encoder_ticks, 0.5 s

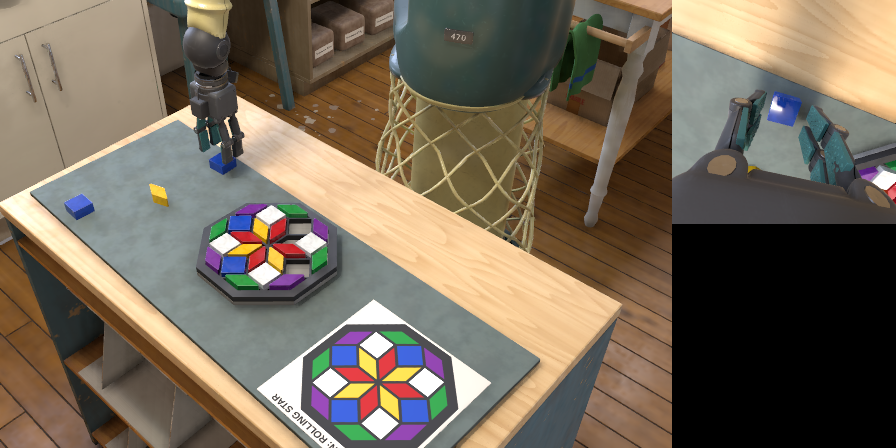R joints 149 16 -19 131 -10 -15 7, 503 -418 65, 0 1 -100, 37 93 0, 55. Torso joints 655. Base. Camera 1649 229 987, -71 -25 -66, -32 95 -1
3744,2228,1826,3544,1932,1881,2127,55,655,0,0,2048

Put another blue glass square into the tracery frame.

3715,2234,1832,3541,1932,1906,2126,55,655,0,0,2048
